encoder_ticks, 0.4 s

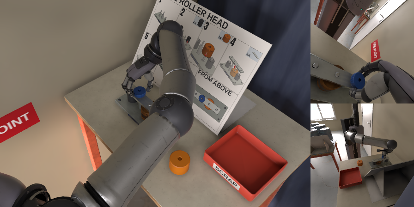R joints 105 30 68 53 -36 -95 -103, 541 -130 86, 1 -2 -100, -56 83 -2, 39, tips 13 14 104, 19 66 105, 4 66 105, -8 36 47. Torso joints 664. Base. Camera -60 -356 747, 64 19 -75, 28 -96 0
3244,2388,2821,2656,1636,964,877,39,13,14,104,19,66,105,4,66,105,-8,36,47,664,0,0,2048

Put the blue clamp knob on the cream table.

3435,2601,2658,3071,1537,1484,1562,46,12,10,104,20,69,105,5,69,105,-8,34,54,663,0,0,2048
